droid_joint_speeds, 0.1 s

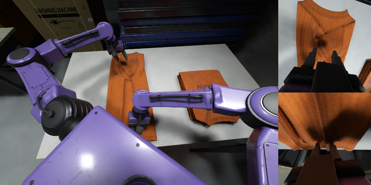R joints 104 -11 69 105 -30 -78 79, 173 100 29, -43 -14 -89, 62 -77 -18, 32. L joints 107 87 70 103 -62 -84 74, 497 447 89, 26 -13 -96, 54 -80 25, 52. Torso joints 684. Base. Head 34 60. Camera 105 38 583, 41 28 -87, 56 -83 0

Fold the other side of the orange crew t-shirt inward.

[0.09, -0.02, 0.09, -0.10, 0.17, -0.14, 0.00, 0.66, 0.01, -0.22, -0.02, -0.15, 0.20, -0.22, -0.57, 0.45, 0.000, 0.000, 0.000, 0.00, 0.00, 0.00]
